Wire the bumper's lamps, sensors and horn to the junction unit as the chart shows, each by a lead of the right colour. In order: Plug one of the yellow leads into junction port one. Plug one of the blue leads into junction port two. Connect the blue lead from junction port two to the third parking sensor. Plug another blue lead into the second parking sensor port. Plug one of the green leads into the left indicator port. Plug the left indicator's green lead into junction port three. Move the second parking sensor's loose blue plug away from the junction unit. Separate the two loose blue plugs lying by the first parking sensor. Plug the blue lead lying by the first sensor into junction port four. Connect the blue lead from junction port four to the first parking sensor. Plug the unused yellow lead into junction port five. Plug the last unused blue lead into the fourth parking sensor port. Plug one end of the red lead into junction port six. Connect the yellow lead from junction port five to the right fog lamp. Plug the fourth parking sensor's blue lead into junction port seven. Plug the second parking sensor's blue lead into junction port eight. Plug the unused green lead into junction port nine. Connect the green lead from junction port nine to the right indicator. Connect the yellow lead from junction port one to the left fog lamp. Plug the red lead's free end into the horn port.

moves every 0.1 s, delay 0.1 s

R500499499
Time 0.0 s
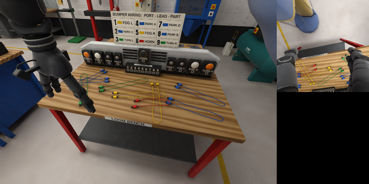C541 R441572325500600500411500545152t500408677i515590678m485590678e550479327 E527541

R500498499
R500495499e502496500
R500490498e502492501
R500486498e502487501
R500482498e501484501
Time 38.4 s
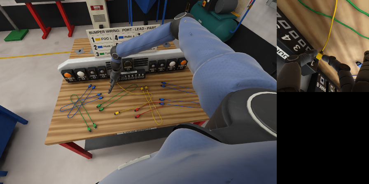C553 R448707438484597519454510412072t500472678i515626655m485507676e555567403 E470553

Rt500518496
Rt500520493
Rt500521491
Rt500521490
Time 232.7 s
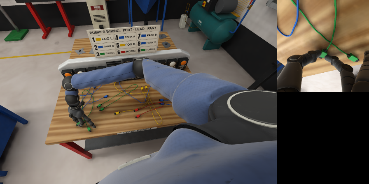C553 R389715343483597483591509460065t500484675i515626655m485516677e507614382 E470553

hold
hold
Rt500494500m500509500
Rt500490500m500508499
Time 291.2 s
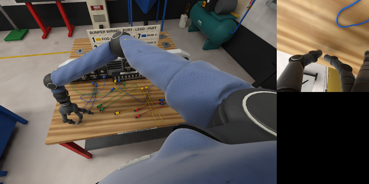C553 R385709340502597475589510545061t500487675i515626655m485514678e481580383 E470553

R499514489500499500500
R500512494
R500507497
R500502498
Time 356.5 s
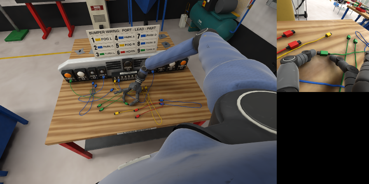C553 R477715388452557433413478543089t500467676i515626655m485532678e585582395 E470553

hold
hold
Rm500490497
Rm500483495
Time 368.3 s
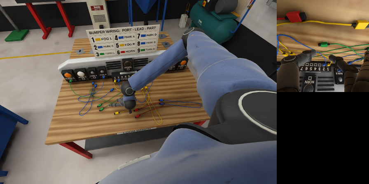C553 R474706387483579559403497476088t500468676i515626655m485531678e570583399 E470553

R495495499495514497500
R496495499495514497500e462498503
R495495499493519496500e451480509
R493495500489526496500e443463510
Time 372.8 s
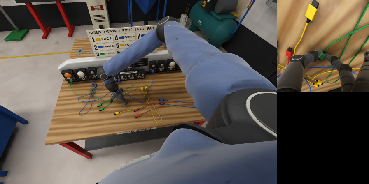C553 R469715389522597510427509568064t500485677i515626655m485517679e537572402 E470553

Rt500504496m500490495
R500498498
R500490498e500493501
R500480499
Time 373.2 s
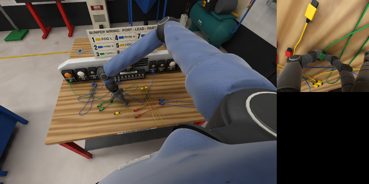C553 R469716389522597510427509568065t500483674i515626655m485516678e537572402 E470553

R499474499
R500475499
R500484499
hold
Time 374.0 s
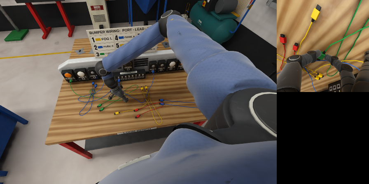C553 R469706389522597510427509568065t500483674i515626655m485516678e539565403 E470553

R500497503500494500500
R501497509501487500500
R501496516501480501500e507491501
R502496520501475501500e512487502
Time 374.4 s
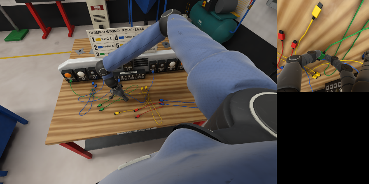C553 R469705391521597513421509561065t500483674i515626655m485516678e540564403 E470553

R503495523501472501500
R503495524502471502500
R503496524501471502500
R503497524501471502500e526490500
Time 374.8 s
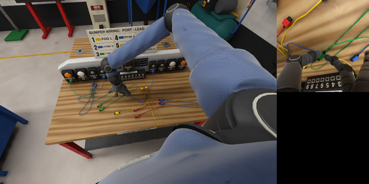C553 R470704401513597521403507525065t500483674i515626655m485516678e546559404 E470553

R502497526501471502500e529490500
R503498525501470503500e531491498
R503499525500470503500e539501497
R503499526500471503500e541510495
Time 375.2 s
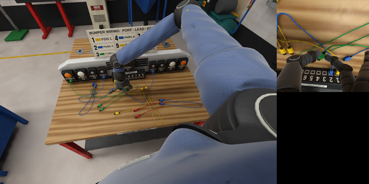C553 R471704412500597524402505482065t500483674i515626655m485516678e557555404 E470553

R504500526500473502500
R502501526500476502500
R499506525500482502500
R497510525500490501500
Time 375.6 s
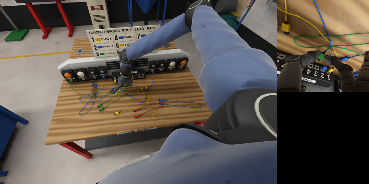C553 R471705424489597521417502445065t500483674i515626655m485516678e569556403 E470553

R496512523500496501500
R497511519e491507501
R499506511501500501500e494504500
Re498503500
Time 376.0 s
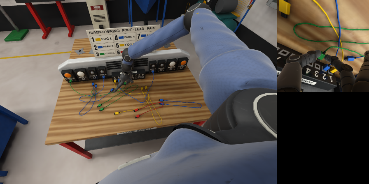C553 R470710434486597519422501437065t500483674i515626655m485516678e567558403 E470553

hold
hold
hold
hold
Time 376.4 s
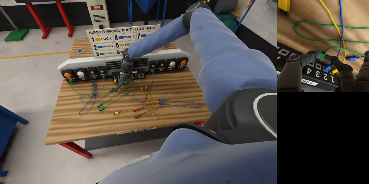C553 R470710435486597520422501437065t500483674i515626655m485516678e567558403 E470553

R499499499
R499498500
R499498499
hold
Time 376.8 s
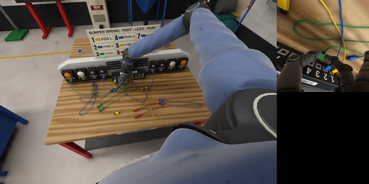C553 R470711435486597520422501437065t500483674i515626655m485516678e567558403 E470553

hold
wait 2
R495498503501499501500
R490498506
R488498508501499502500
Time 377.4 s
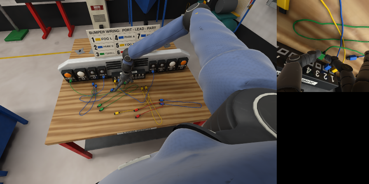C553 R469711436485597520422501437065t500483674i515626655m485516678e567558403 E470553

R488498508502498502500
R493498507
R496498506
hold
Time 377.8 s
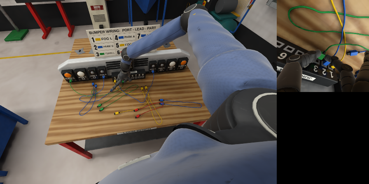C553 R465710440483596521424500435065t500483674i515626655m485516678e565559403 E470553

R499498500500500501500
hold
hold
hold
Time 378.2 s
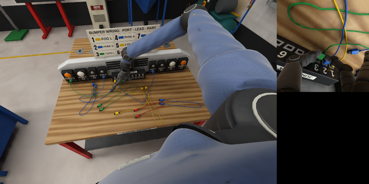C553 R464710441482596521424500435065t500483674i515626655m485516678e565560403 E470553

hold
R500498505500498499500
R500498510500496499500e497505500
R500498508e501508499
Re502506499
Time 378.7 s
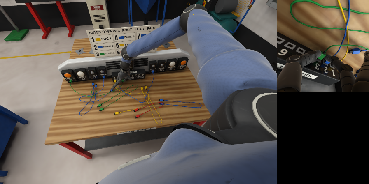C553 R464710443482596521426500433065t500484674i515626655m485516678e564560403 E470553

hold
hold
R499498500
hold
hold
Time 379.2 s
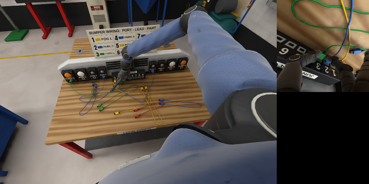C553 R464711444482596520426500433064t500484673i515626655m485516678e565561403 E470553

Rt500490500m500504500
Rt500488499m500506500
Rt500489499m500507500
Rt500492500m500507501
Rt500496502m500506502
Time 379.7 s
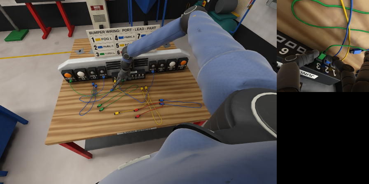C553 R464711444482596521426500433074t500476672i515626655m485519677e565561403 E470553

Rt500501503m500504503
R499499500t500507503m500501503
Rt500510501m500499502
Rt500512499m500497501
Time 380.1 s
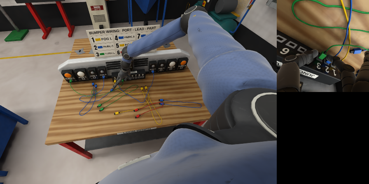C553 R464710444482596521426500433076t500475675i515626655m485521679e565561403 E470553

Rt500502499m500496500
Rt500497499m500496499
Rt500491497m500497497
Rt500492497m500500497
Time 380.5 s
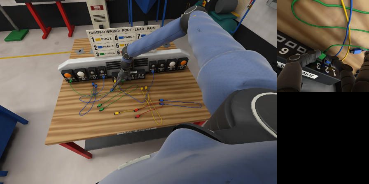C553 R464711444481596520426500433068t500482675i515626655m485517679e565561403 E470553

Rt500495499m500504498
R501497498m500506499
R501495495t500501502m500507501
R501494491500499499500t500504502m500505502
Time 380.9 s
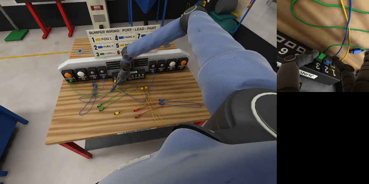C553 R464710443482596521426500433075t500475672i515626655m485519676e565561403 E470553

R500497490500497496500t500503501m500500502
R499501491500496493500t500500501
R498503493501495492500t500497502m500496500
R499504494501495492500m500497500
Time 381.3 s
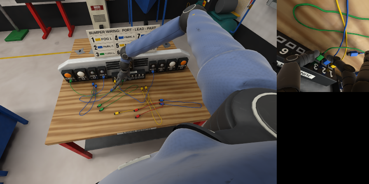C553 R464710440486597520428504430073t500478674i515626655m485521678e562560403 E470553

R499504494501495492500t500497502
R500503494501496492500
R500500496501498495500
hold
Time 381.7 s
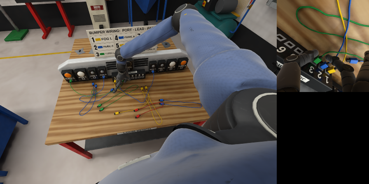C553 R465712438495598521435513425076t500474676i515626655m485519678e554559404 E470553

hold
Rt500502500m500498500
Rt500511500m500492500
Rt500512500
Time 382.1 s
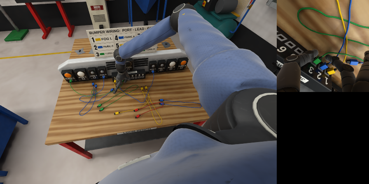C553 R465712438496598521435514425075t500474677i515626655m485518678e552559404 E470553

Rt500511500
hold
hold
hold
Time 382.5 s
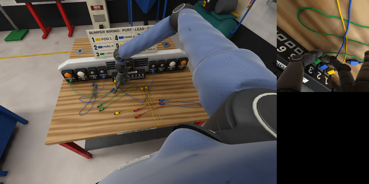C553 R465712438496598521435514425059t500487677i515626655m485511678e552559404 E470553

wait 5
R500498498
hold
hold
R499497502
R498497505
R497497509e498507499
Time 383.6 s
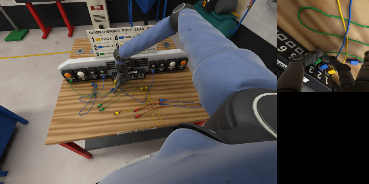C553 R465712439496598521435514425058t500488677i515626655m485511678e552559404 E470553

R497497512e500512499
R497497511m500498499e501512499
Rt500494502m500495499
Rt500491503m500493498
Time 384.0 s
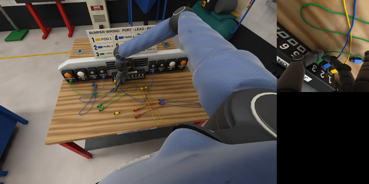C553 R464712442497598521435514425056t500491675i515626655m485513679e553562404 E470553

Rt500488504m500491497
R497497502t500486505m500489496
R499496496t500485506m500489496
R500494489t500485506m500489496
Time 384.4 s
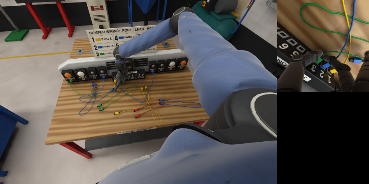C553 R464712442497598521435514425058t500487677i515626655m485510678e553562404 E470553

R499483486t500492503m500492496
R494472485t500506498m500497497
R478469482t500511496m500505501e487486501
R464476478t500511496m500508503e472491502
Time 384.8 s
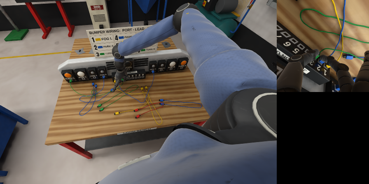C553 R462704436496598522435514425063t500479680i515626655m485502674e556559403 E470553

R460487484m500507503
R469501493m500504502
R482509504
R494515509
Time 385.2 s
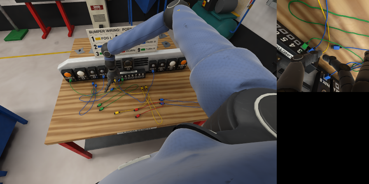C553 R449700432497598521435514425058t500487677i515626655m485510678e545556404 E470553

R500510506
R501502501
hold
hold
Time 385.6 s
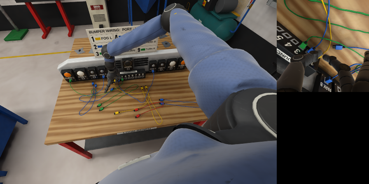C553 R448704434497598521435514425058t500487677i515626655m485510678e542559404 E470553

hold
hold
Rt500493499m500509500
hold
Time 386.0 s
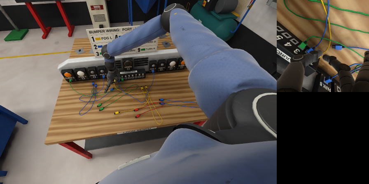C553 R448704434497598521435514425058t500487677i515626655m485510678e542559404 E470553

Rt500494500m500507500
hold
hold
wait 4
R497505499
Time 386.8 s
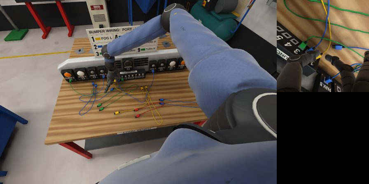C553 R448704434496598521435514425069t500480677i515626655m485518678e542559404 E470553

R495511500501500500500
R495513500
R496511500
R498509500
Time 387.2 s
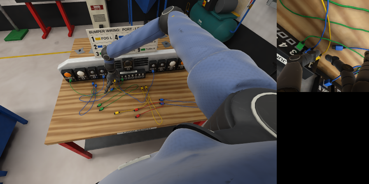C553 R446708435497598522435514425069t500480677i515626655m485518678e539562403 E470553

R499507500
R500504500
Rt500499499
hold
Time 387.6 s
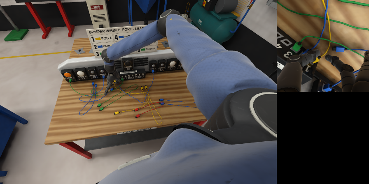C553 R446712435497597522435515425069t500480677i515626655m485518678e538565403 E470553

hold
R501497499
R503497500
Rt500501501
R501498499
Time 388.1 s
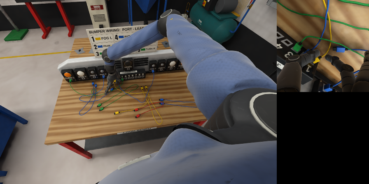C553 R446711435496597522435515425070t500480676i515626655m485518678e539565403 E470553

Rt500500502
hold
Rt500501500m500492500
Rt500512499
Rt500512500
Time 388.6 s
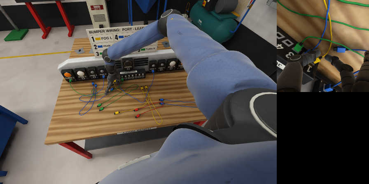C553 R447711436496597522435515425067t500481677i515626655m485516678e539565403 E470553

Rt500509499
Rt500500499
Rt500496499
Rt500493499
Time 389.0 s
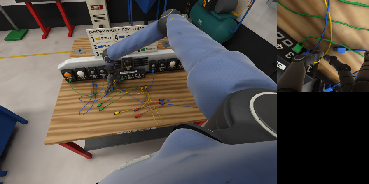C553 R447711436496597522435515425056t500490676i515626655m485512678e539565403 E470553

Rt500496500
Rt500499500
Rt500503501
Rt500504501
Rt500505502
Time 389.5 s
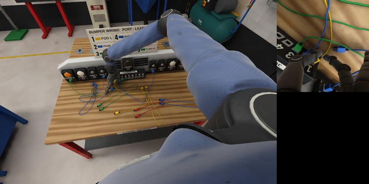C553 R447711436496597522435515425060t500487676i515626655m485512678e539565403 E470553

Rt500501500
Rt500499499
R500498500t500497498
R501497502t500496498
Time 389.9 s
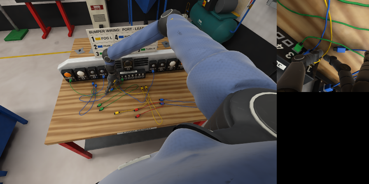C553 R447711436496597522435515425057t500489677i515626655m485512678e539565403 E470553

R503496503t500497499
R505496504
R503496508t500496503
R500497511t500495505
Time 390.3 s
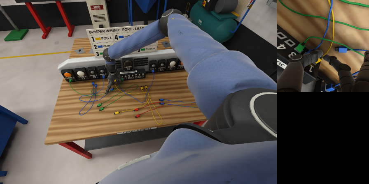C553 R448711437496597522435514425057t500489674i515626655m485511678e540564403 E470553

R498497509t500496506
R498498507t500493506
Rt500486507m500495498
Rt500480506m500491496
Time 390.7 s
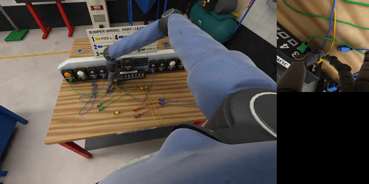C552 R448710439497598522435515425053t500494676i515626655m485514679e540564404 E470553

R498499504m500488495
R500499498t500483504m500486494e500499500
R502496491t500485502m500485493e502495501
R502486489500501500500t500487500e506492501
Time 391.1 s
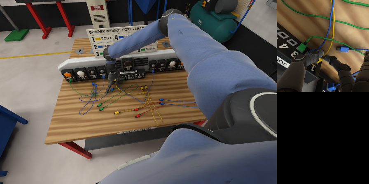C552 R448710438497597522435515426056t500489677i515626655m485509678e540564404 E470553

R501475489500504500500t500493498m500495498e507491501
R497476489500514501500t500503497m500506503e498495500
R494488486499524501500t500508499m500510505e489505499
R491495485499530502500t500509500m500510504e483513498
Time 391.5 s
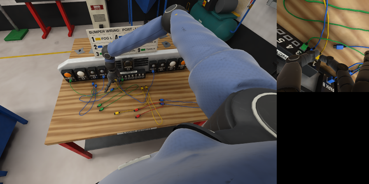C553 R449704433498597523428514432062t500478676i515626655m485500674e542560403 E470553

R490498486499532501500e482516497
R490501487499533502500m500503501e481515497
R491505487500533502500
R492507487501532501500t500501500
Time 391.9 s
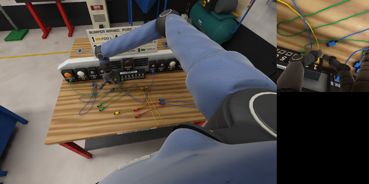C553 R445703428505598520405511471058t500487676i515626655m485510678e536565403 E470553

R492506487501529501500
R494506490500523501500
R495504493500516501500
R498502495501508500500
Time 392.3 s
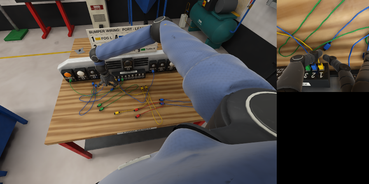C553 R442706424511598518401508513058t500488676i515626655m485510678e530572401 E470553

hold
R500498499500500500500
hold
hold
